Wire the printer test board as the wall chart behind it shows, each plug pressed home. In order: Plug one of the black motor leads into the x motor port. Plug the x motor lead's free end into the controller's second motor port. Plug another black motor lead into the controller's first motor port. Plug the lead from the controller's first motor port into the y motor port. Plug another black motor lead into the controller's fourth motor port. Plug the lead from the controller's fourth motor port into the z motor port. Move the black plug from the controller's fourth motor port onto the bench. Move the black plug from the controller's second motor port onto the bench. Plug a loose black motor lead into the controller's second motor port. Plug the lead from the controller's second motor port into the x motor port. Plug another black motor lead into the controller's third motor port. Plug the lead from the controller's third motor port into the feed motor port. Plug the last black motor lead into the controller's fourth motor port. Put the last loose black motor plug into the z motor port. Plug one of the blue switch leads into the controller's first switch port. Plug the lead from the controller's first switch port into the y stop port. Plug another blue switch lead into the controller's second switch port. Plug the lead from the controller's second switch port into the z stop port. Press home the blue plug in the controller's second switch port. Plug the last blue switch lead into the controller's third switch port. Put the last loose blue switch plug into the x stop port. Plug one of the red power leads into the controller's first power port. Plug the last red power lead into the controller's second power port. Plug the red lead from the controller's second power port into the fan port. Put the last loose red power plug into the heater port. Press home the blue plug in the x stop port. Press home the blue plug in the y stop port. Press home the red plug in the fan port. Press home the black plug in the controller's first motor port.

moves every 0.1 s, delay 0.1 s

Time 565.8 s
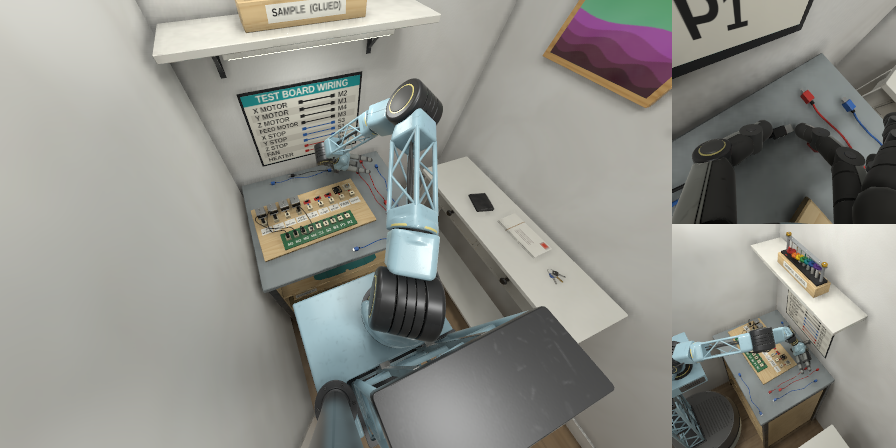C557 R519716490544572554589475462030t500472676i530624657m500525678r470624657e555586402

hold
R500496501500502501500
R499492501499505503500
R499490501498508506500
R500491500497510508500
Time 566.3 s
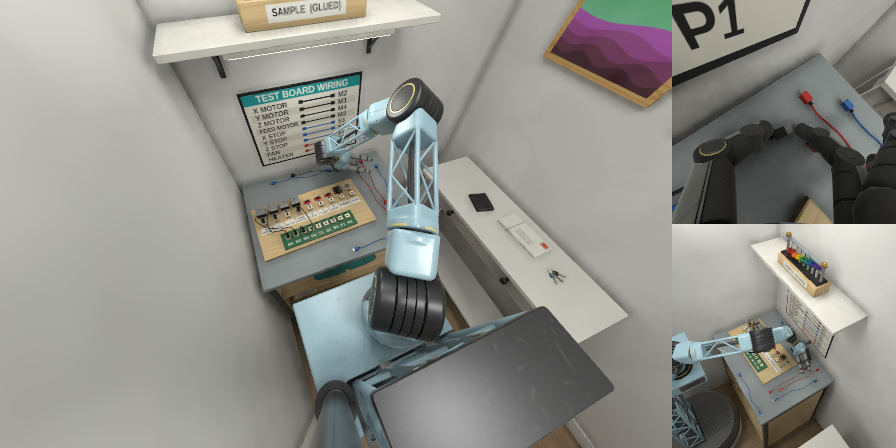C557 R519714491544573552588476459029t500473676i530624657m500525678r470624657e555585402

R501492500497511509500
R500493500496511508500
R499495501496511508500e510506500
R499497502496512508500
R501499501497512509500
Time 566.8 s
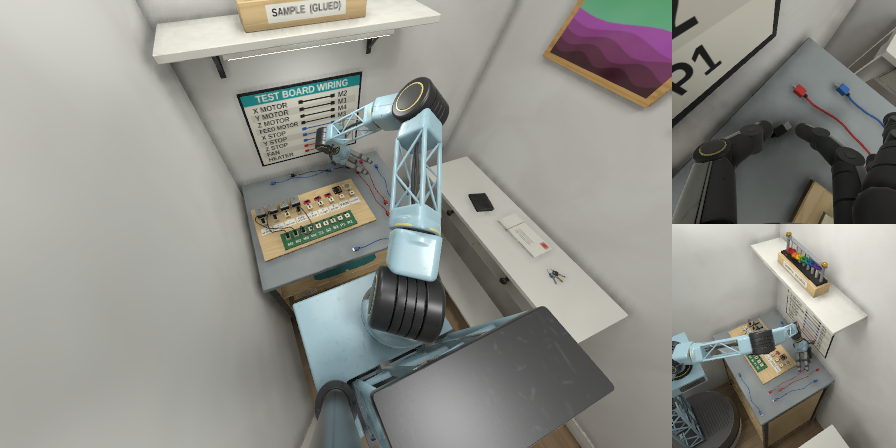C557 R519711490542582540581486444029t500473676i530624657m500525678r470624657e560585401

R500499500497511509500
R501499500497511509500
R501499501497511509500
R500500501497511508500
R500501501496511508500
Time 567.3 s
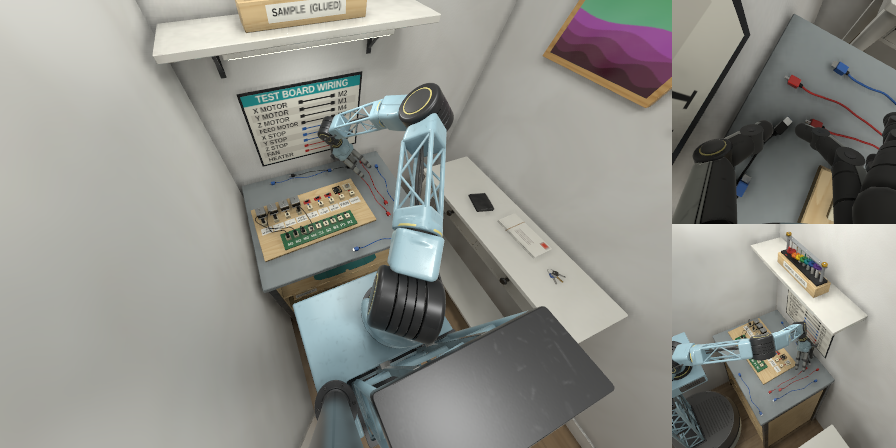C557 R519711490535590527569494428029t500473676i530624657m500525678r470624657e564589401

R500501501497510508500
R501501501498509507500
R500501500498506505500
R499501500498504503500
hold
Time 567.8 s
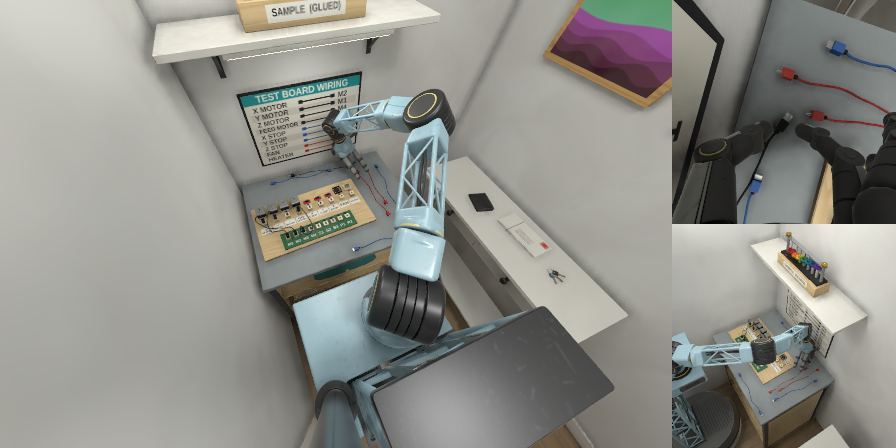C557 R518711491528595517557498418029t500473676i530624657m500525678r470624657e568593402

hold
hold
R501504501497502505500m500499500
R503508501494503511500
R505511503493503514500
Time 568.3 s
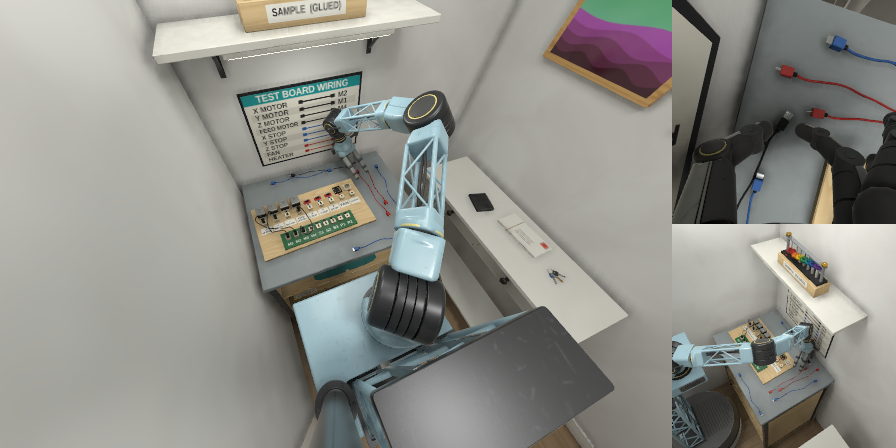C557 R519712491523597512554498416029t500473676i530624657m500525678r470624657e571596402

R504511503493503513500
R501510502495502510500
R501509500497501506500t500502500m500499500
R500506500t500503499i500500501m500496499
R499504500t500508498i500497503m500488497r500495504
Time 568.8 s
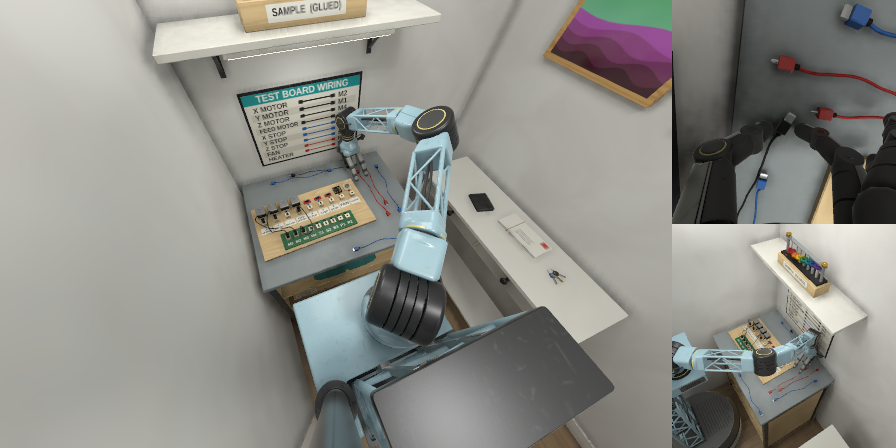C557 R519717491507600503551499414028t500473676i530624657m500524678r470624657e576604401

Rt500501500i500500501m500499500r500501500
Rt500499501m500503501
R501502499t500499501i500501499m500502502
Rt500503501m500497501
hold
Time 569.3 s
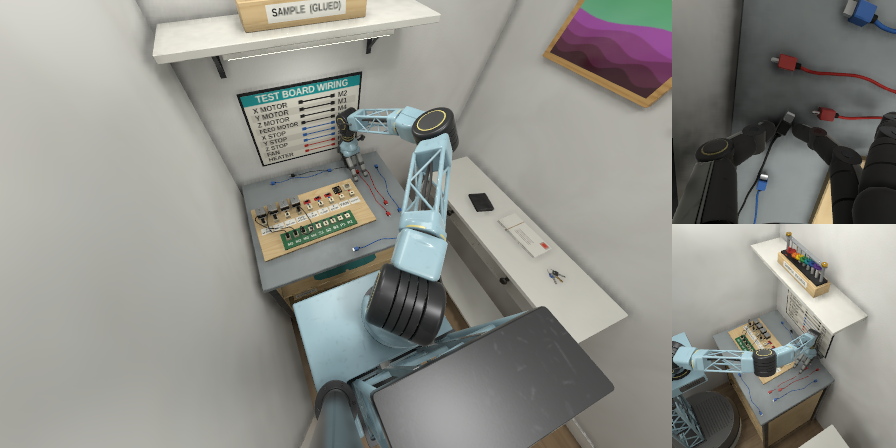C557 R519718492506600503551500414021t500476675i530623659m500521678r470624657e577605402

R501503500t500504500m500495500
Rt500505500m500495500
R502503499t500502500m500498500
Rt500506498i500501499m500491496r500498502
R503503499t500512495i500498502m500482492r500493506
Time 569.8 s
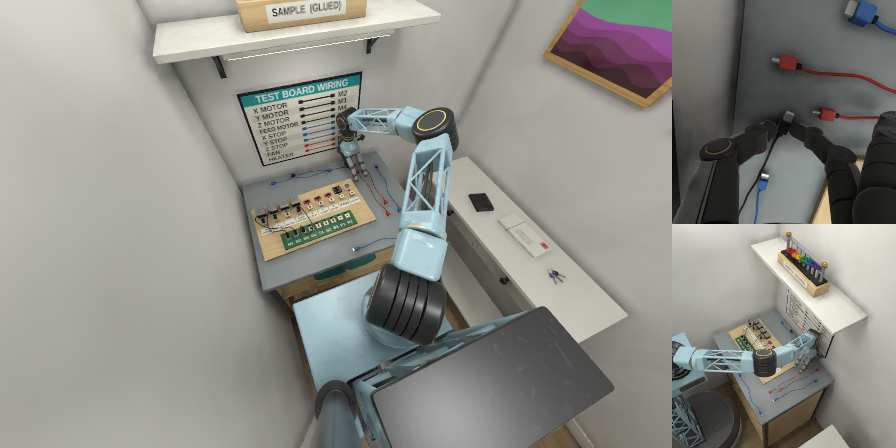C557 R519717492506600504551500414015t500478676i530622660m500517678r470625657e577605402

Rt500517493i500494505m500476488
R503501499i500492506m500479490r500492506
R502498499t500516494i500491506r500492506
R501492499i500493505r500492506
R499486499i500492505m500480491r500492505
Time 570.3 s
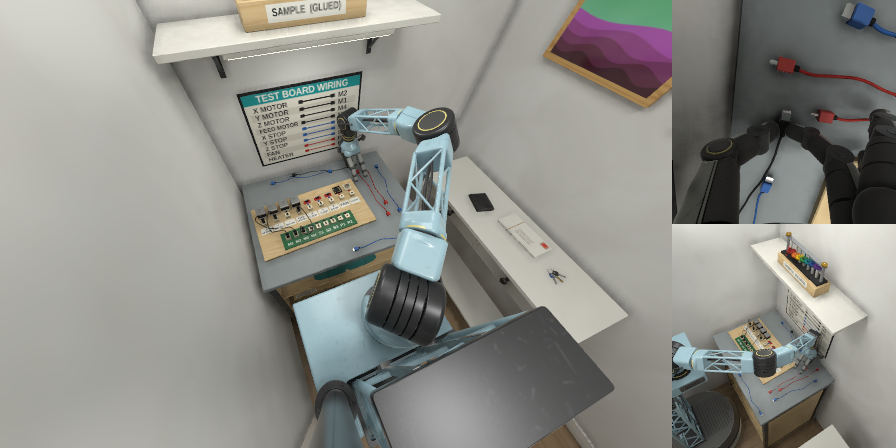C557 R520717491506600503551500414006t500483674i530611668m500512676r470614666e577604401

R497481498i500492505r500492505
R495480495r500492505
R495483495i500495503m500479490r500492505
R496489496i500496502r500493504
R498496498
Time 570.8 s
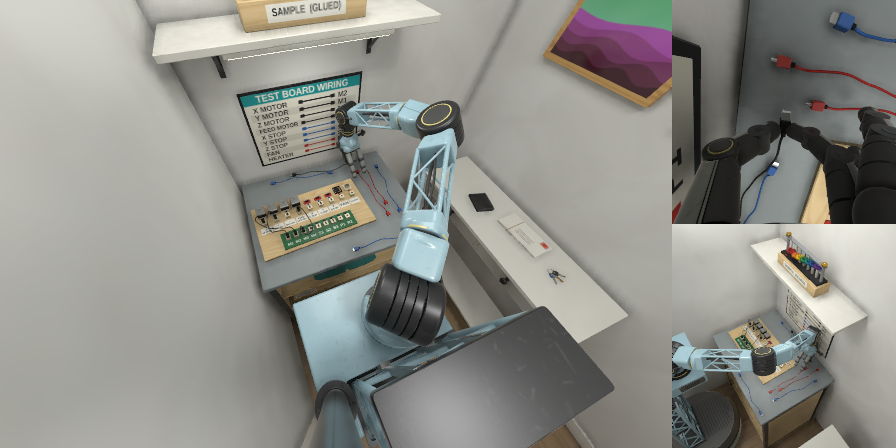C557 R518709490506600503551500414006t500483674i530603673m500512677r470602673e578599400

hold
R500499500i500497501r500498501
hold
Ri500497501
Ri500497501r500499500
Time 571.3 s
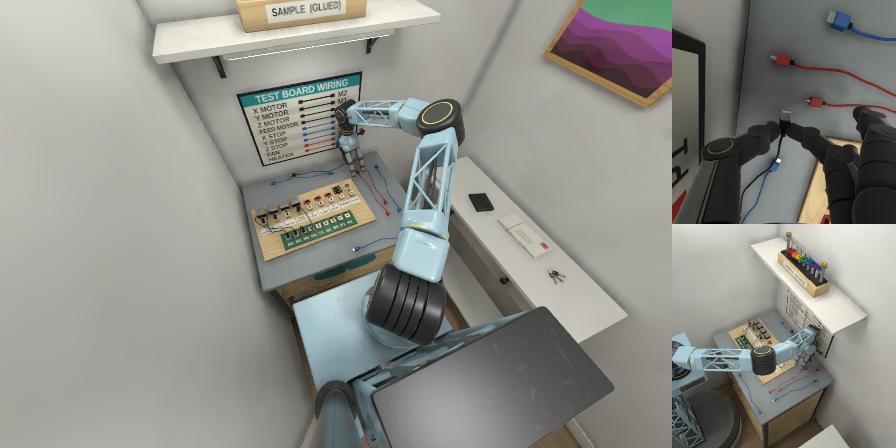C557 R518708489506600503551499414006t500483674i530597675m500512677r470597676e578598400

hold
hold
Rr500498501
hold
hold
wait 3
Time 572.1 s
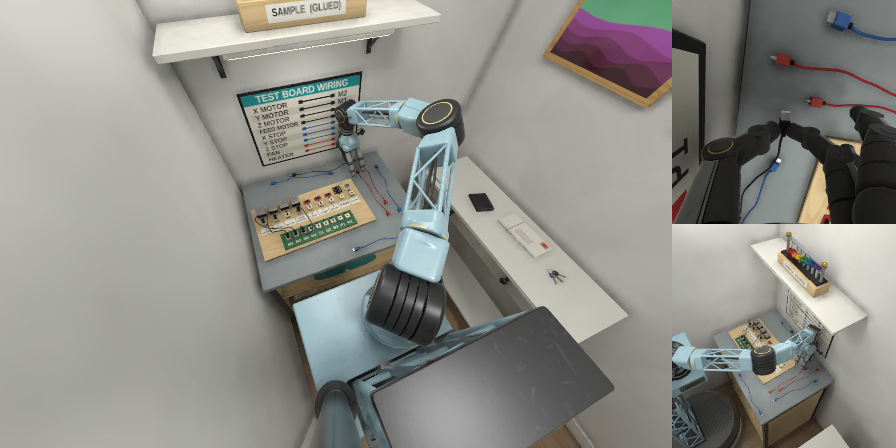C557 R518708489506600503551499414006t500483674i530595676m500512677r470594677e578598400

hold
hold
hold
hold
hold
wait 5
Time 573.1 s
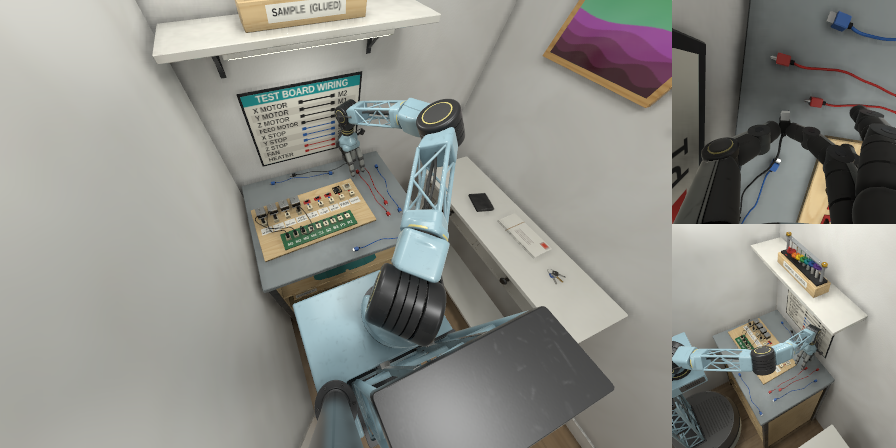C557 R518708489506600503551499414006t500483674i530595676m500512677r470594677e578598400

hold
hold
hold
hold
hold
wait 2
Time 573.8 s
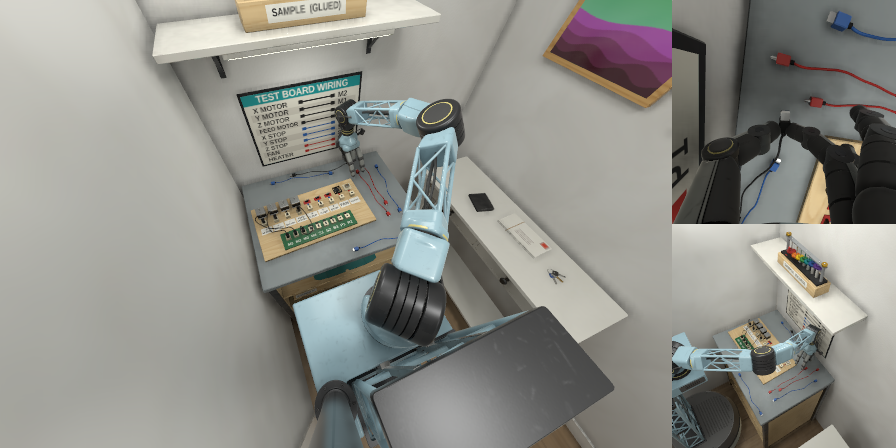C557 R518708489506600503551499414006t500483674i530595676m500512677r470594677e578598400

hold
hold
hold
hold
hold
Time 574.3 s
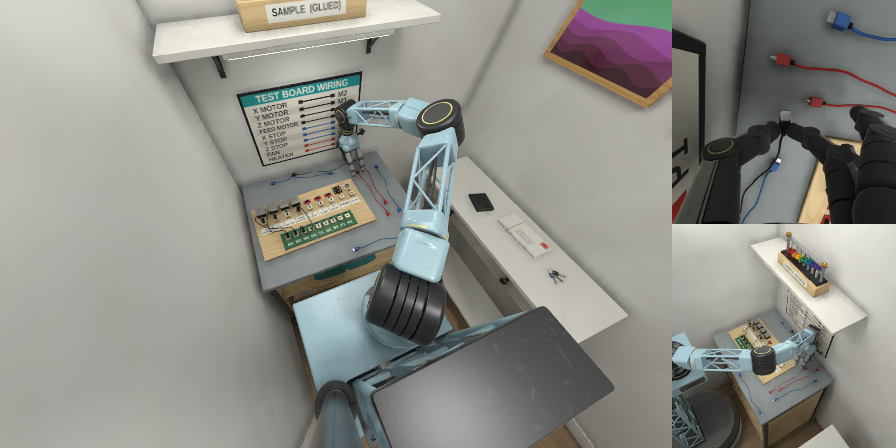C557 R518708489506600503551499414006t500483674i530595676m500512677r470594677e578598400

hold
hold
hold
hold
hold
